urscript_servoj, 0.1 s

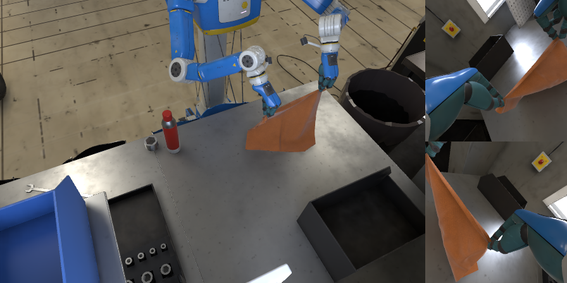R joints 41 25 -21 101 26 -91 27, 633 -111 188, 0 0 -100, 98 19 0, 0, tips 14 37 125, 17 51 125, 7 46 63. L joints 50 42 -34 103 45 -84 37, 629 123 222, 0 0 -100, -97 23 0, 0, tips 14 -40 125, 17 -52 126, 7 -45 63. Torso joints 722. Base. Camera 1188 -585 999, -53 24 -82, 41 91 -1
servoj([0.7141, 0.4360, -0.3709, 1.7587, 0.4618, -1.5941, 0.4628]) # right
rq_move(255) # right
set_thumb([0.014, 0.037, 0.125]) # right
set_index([0.017, 0.051, 0.125]) # right
set_middle([0.007, 0.046, 0.063]) # right
servoj([0.8769, 0.7382, -0.5960, 1.8004, 0.7773, -1.4675, 0.6453]) # left
rq_move(255) # left
set_thumb([0.014, -0.040, 0.125]) # left
set_index([0.017, -0.052, 0.126]) # left
set_middle([0.007, -0.045, 0.063]) # left
set_torso([0.722])
set_base([0.000, 0.000, 0.0000])

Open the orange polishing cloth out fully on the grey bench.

servoj([0.8335, 0.4047, -0.3647, 1.6287, 0.4745, -1.5911, 0.4431]) # right
set_thumb([0.018, 0.064, 0.115]) # right
set_index([0.022, 0.027, 0.114]) # right
set_middle([0.007, 0.045, 0.063]) # right
servoj([0.9684, 0.7328, -0.5678, 1.6763, 0.8335, -1.4730, 0.5671]) # left
set_thumb([0.017, -0.064, 0.115]) # left
set_index([0.020, -0.030, 0.116]) # left
set_base([0.000, 0.000, 0.0001])
